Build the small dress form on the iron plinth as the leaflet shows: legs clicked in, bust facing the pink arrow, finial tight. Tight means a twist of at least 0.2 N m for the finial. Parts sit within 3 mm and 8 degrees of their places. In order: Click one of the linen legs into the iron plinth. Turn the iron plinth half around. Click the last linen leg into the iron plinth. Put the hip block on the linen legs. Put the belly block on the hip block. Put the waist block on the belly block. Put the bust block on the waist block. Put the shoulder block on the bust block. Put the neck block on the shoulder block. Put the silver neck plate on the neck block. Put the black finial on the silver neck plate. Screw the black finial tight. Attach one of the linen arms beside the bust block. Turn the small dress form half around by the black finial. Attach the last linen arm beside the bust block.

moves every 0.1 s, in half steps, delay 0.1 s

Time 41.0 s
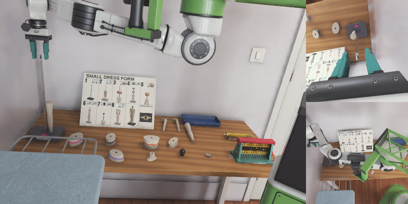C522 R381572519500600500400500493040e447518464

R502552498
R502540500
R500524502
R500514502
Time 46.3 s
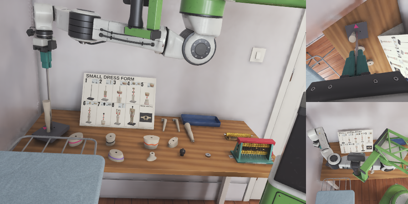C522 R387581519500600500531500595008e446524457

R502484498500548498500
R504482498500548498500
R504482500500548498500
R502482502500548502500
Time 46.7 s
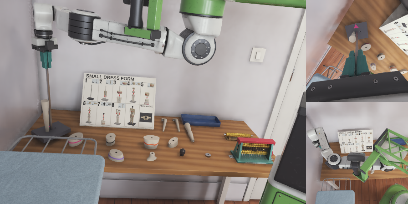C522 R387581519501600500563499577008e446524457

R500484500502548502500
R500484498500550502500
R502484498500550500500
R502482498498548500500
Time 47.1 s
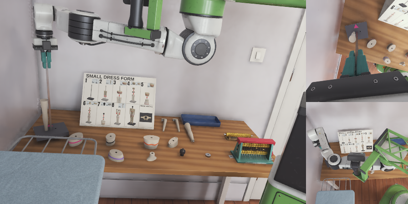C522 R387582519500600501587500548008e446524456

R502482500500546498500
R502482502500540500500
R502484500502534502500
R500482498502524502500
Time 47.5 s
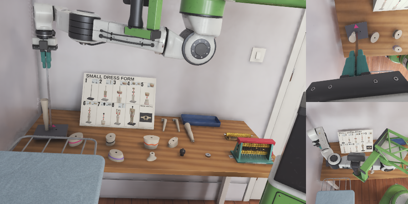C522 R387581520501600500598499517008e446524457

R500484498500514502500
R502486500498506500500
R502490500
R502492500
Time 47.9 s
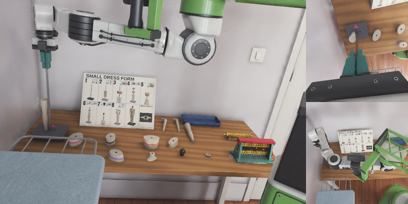C522 R387582519500600500600500508008e446525457

R502494500
R502492500
R502492498
R502490498500502500500
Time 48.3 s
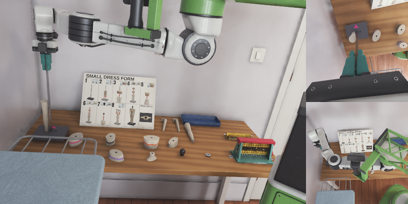C522 R387584520500600500600500508008e446526457

R502490498
hold
hold
R502488500
hold
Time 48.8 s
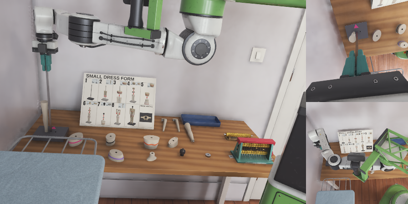C522 R387585519500600500600500507008e446526456

R502490500
R502492498
hold
R502494498
R504496500
hold
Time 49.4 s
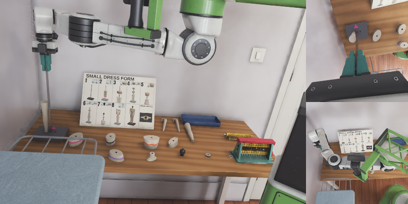C522 R386585519500600500600500507008e446526457

hold
R502496498
hold
R502484500
hold
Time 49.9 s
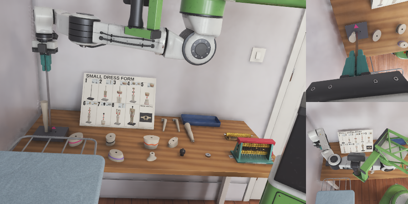C522 R386585519500600500600500507008e446526457

hold
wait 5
R502498500500500500532
hold
hold
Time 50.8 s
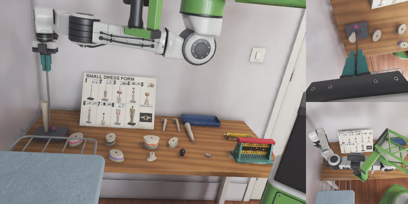C522 R387585520500600500600500507008e446526457

hold
hold
hold
hold
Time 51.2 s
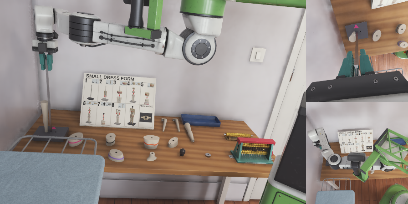C522 R387584520500600500600500507023e446526457

hold
hold
R502498498
R502492498
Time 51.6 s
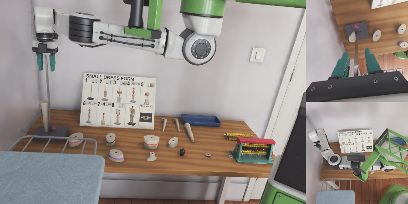C522 R387585520500600500600500507040e446526457

R500476500
R500460500
R502446500
R502444500
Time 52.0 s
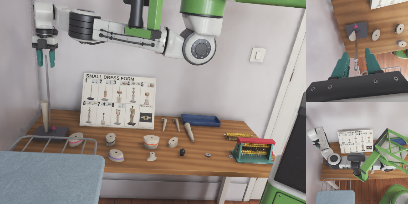C522 R387579519500600500600500507040e446524457

R500464500e502496502
R500488500e496522506
R500498500500500500508e496530504
R508480501e498512500
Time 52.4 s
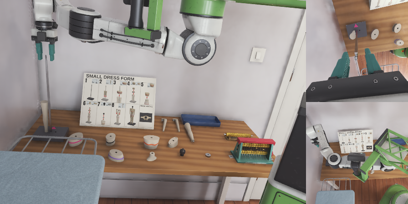C522 R387573519500600500600500507040e446523457

R516460503498500500500e500496500
R539458508e498508494
R561468512496500498500e499528488
R585486517494500498500e499534484
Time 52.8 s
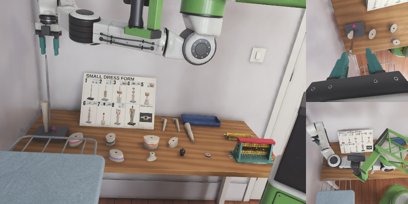C522 R391566520500600500600500507044e446525457

R604500521492500499500e499538482
R612518523492500499500e501530484
R612532523492500499500e501514486
R612544523490500499500e501512492
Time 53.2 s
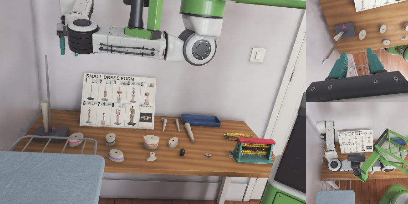C522 R414567525500600494600501507048e446532453

R612552523490500497500e500510502
R612558523490500497500e498494506
R610558521490500497500e499474514
R610556521490500499500e499446522
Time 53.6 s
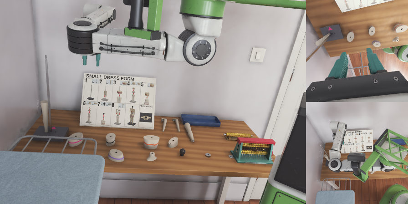C522 R437578530500599487600501507048e446533453

R610558523490500499500e500438538
R610560521490500497500e501470552
R608558521492500497500e500508556
R608556521492500499500e502530562
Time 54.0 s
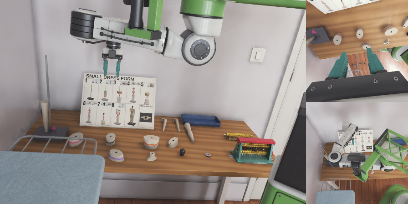C522 R460591535501598479600500507048e446524461

R608556521492500499500
R608558521490500499500
R608554523490500499500
R608556523492500499500
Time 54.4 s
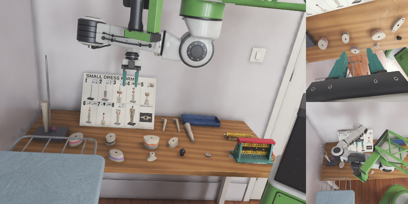C522 R483603539501596472600500507048e447530476

R608556521492500499500
R606556521492500499500
R606556521490500499500
R606556521490500499500e550554585
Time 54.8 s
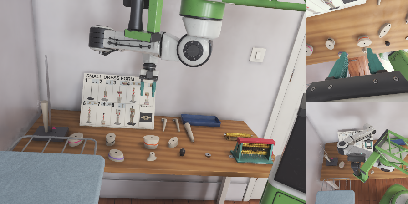C522 R504613544502594467600500506048e453539495

R608556523492500499500e557558580
R608556523492500499500
R608558521492500499500
R606556521492500501500
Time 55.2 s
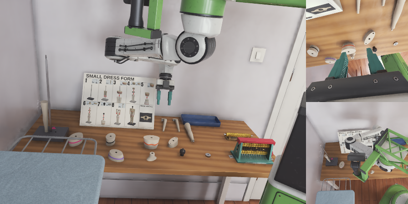C522 R529627549503591459600500506048e465551514

R606554521492500501500
R606554523492500499500
R606554521492500499500
R595550518492500499500
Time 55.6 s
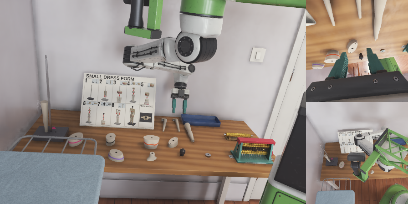C522 R552639554503588453600500506048e484561529

R583544517494500498500
R561532514496500498500
R541520509
R520510505
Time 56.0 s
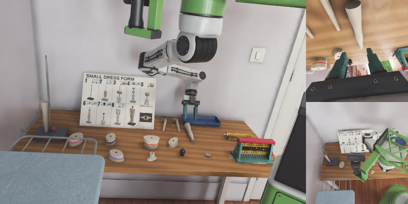C522 R568648557503585448600500506048e501568537

hold
hold
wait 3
R498498500
hold
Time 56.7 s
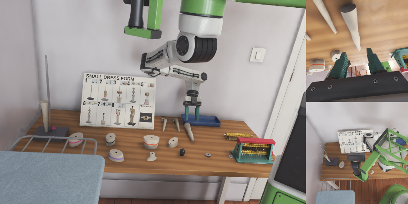C522 R570649557503586449600500506048e504568538

hold
hold
R500510500
R500524498
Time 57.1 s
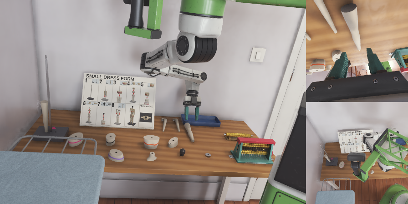C522 R569649557503586449600500506048e504568538

R500542498
R502554498500498500500e517534491
R502562498
R500560498
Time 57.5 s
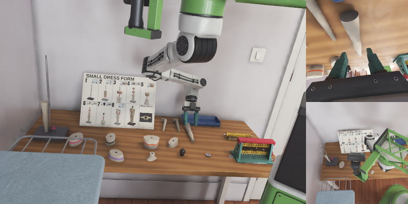C522 R569659557504586448600500507048e506573537

R500546500
R500532500
R500518500
R500510500
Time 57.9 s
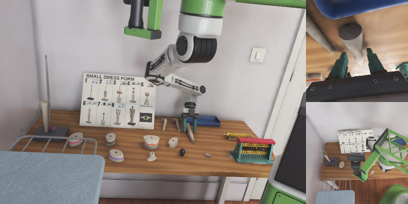C522 R569668557504586448600500507048e510578536

R500504500
hold
R500500498500500500460
R500500500500500500460
R500500500500500500460
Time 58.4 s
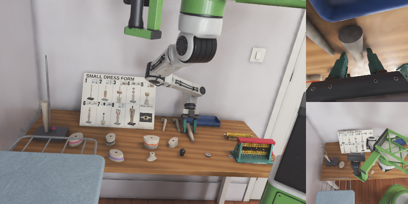C522 R569669557504586449600500507048e511579535

hold
R500498500500500500460
R500498500500500500465
R500500500
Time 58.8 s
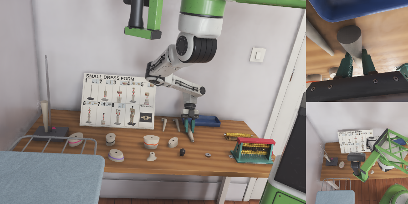C522 R569669557504586448600500507026e511579535

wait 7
R502500498
hold
hold
hold
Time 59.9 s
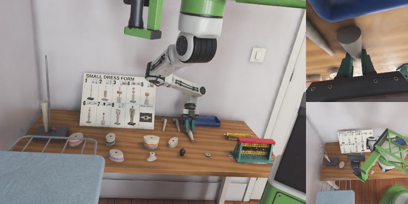C522 R569669557504586448600500507023e511579535

R500490500
R500476500
R500456500500498500500
R496440498
R482432497504494500500
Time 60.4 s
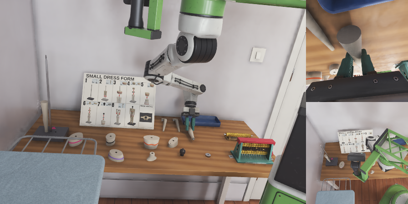C522 R570664557504586449600500508023e508576536

R465436492508486501500
R439450484514474503500
R416466479520466505500e381482430
R396478475526460506500e376486406
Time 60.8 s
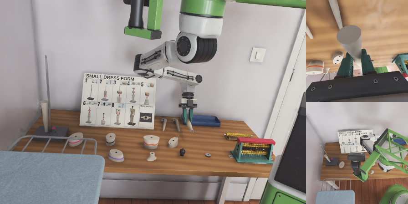C522 R562651555508589455598500518023e493569532

R388486471529456510500e383484391
R382488470527454512500e394482383
R380488470525452516500
R378488470525452518500
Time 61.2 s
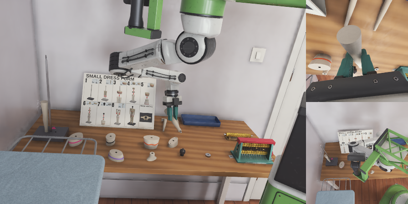C522 R538647549512597478588500548023e468566509

R376488470523454521500
R374488470522454523500
R374486470520454525500
R374486466518454527500
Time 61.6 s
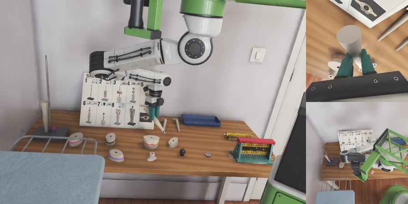C522 R512645543502600499565500576023e454562483

R373486464516454529500
R371484464512452529500
R371484464510452529500
R371484462508454532500
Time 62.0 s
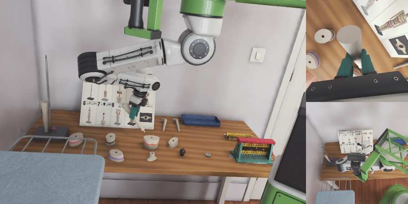C522 R484641535481598507535500594023e450560463

R373484460504454532500e497486458
R373482458502454532500e498486472
R373482458500454532500e499490480
R377484458496456532500e499494492
